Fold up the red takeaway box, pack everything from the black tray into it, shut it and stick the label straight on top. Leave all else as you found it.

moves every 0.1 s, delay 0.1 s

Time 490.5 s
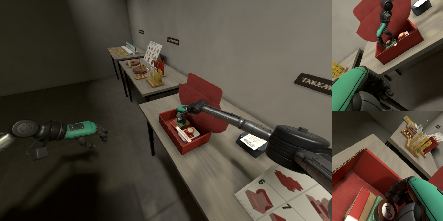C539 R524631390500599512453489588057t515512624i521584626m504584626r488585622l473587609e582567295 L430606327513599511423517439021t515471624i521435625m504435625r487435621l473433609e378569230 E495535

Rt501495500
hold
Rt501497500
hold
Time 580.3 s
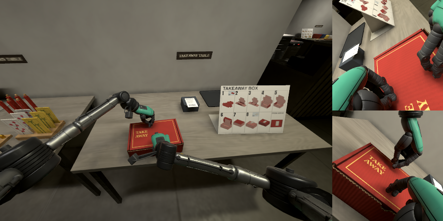C539 R490625331496598517479482596089t515495624i524598626m506599625r490540566l479539560e580590278 L476620367500600500406500466000t516447619i524448624m505457618r490460566l479461559e417568286 E495535

Rm500496500 L499489499t499517505
L494484496t499519505i500493501m501483507
R500501499 L489483493t500518506i500494502m501485508
L484485490t500520506i501493502m501483508
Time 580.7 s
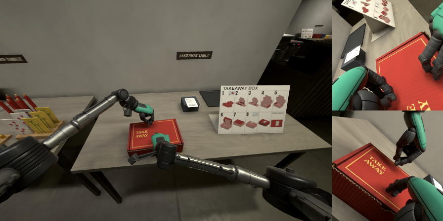C539 R490625331496598517479482596088t515495624i524598626m506598625r490540566l479539560e580590278 L474615366500600501406500466000t515447618i524447624m505457617r490460566l479461559e413567285 E495535

L480490487
L478493486i500494501
L478494486
L477495485t499504501i499499500
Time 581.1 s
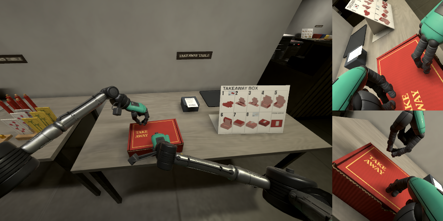C539 R490625331496598517479482596088t515495624i524598626m506598625r490540566l479539560e580590278 L466611361500600501406500466008t516464624i524441625m506441625r490460566l479461559e404567280 E495535

L478495486
L482496489
L488498492
L494499496e494496497
